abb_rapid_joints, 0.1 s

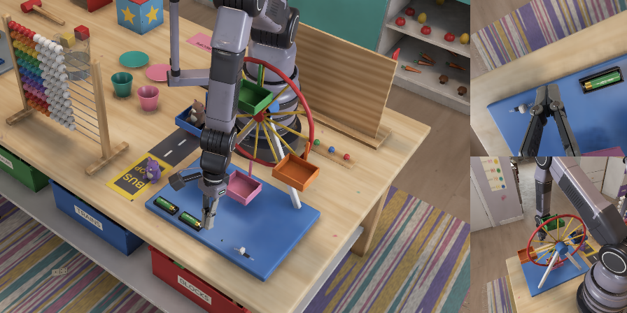R joints 28 48 122 -2 -4 -152, 362 -194 94, 21 -11 -97, -80 -60 -10, 0. Camera 1133 -307 1008, -72 15 -68, 15 99 6
MoveAbsJ [28.2,47.8,122.3,-2.1,-3.5,-152.5], vmax, fine, tool0;
g_MoveTo 0.0;

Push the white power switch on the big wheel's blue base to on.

MoveAbsJ [23.0,51.4,121.2,-2.6,-3.3,-152.4], vmax, fine, tool0;
